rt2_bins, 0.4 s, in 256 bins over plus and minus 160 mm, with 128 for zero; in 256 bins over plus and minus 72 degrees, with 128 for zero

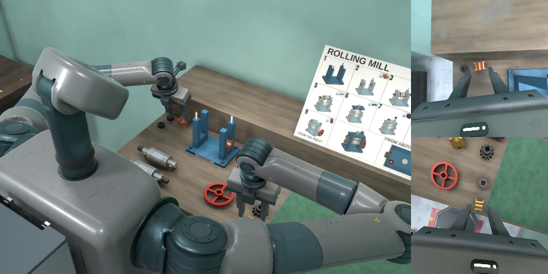R 449 -176 79, 17 3 -98, 16 -99 0, 51. L 733 280 54, 38 4 -93, 11 -99 0, 52. Base. Camera -285 -490 1008, 65 42 -64, 55 -84 1

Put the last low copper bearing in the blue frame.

0 128 128 128 128 128 128 154 137 129 102 128 128 128 151 128 128 128
